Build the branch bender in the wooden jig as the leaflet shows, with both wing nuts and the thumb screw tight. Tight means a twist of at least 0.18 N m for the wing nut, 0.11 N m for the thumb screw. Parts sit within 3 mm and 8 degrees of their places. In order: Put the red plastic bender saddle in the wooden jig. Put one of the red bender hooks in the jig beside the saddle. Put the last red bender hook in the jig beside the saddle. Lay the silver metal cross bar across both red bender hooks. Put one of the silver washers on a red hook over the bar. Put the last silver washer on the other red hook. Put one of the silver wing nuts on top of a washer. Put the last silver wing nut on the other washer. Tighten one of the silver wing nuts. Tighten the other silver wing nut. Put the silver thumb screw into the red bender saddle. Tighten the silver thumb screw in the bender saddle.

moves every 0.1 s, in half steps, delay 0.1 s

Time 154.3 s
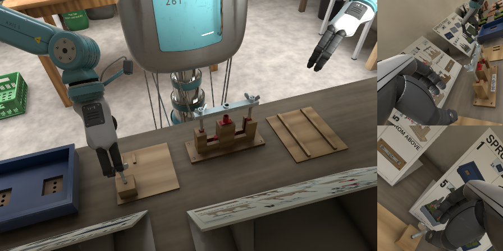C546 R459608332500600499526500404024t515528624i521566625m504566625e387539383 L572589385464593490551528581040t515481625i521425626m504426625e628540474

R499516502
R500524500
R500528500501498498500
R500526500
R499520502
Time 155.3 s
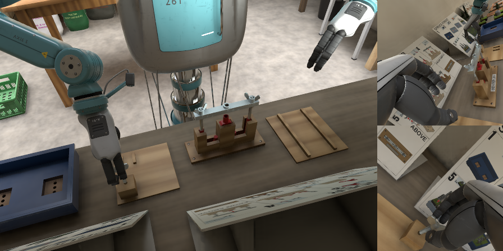C546 R458616332500600500527500404024t515528624i521566625m504566625e388543383 L572589385464593490551528581040t515481625i521425626m504426625e628540474

Rt501505500i500495500m500496500
hold
Rt500505500i500495500m500496500
Rt500504500i500494500m500496500
Rt500504500i500495500m500496500
Rt500504500i500494500m500496500
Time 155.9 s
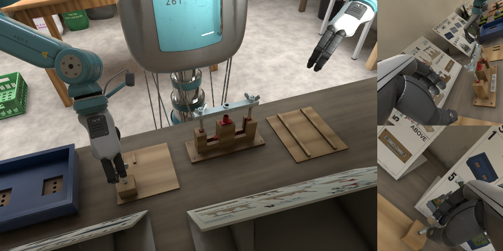C546 R458616332500600500527500404010t515534624i521558626m504560625e388543383 L572589385464593490551528581040t515481625i521425626m504426625e628540474

Rt500505500i500494500m500496500
Rt500499500i500499500m500496501
Ri500500499m500496500
Rt500499499m500495500
Rt500504499i500496499m500499499
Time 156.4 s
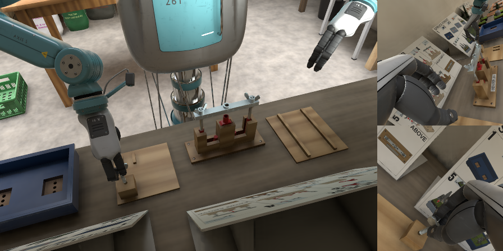C546 R458616332500600500527500404006t515534625i521556626m504555625e388543383 L572589385464593490551528581040t515481625i521425626m504426625e628540474

Rt501508498i500494499m500499499
Rt501510498i500493498
Rt501510498i500493498m500498499
Rt501510497m500497498
hold
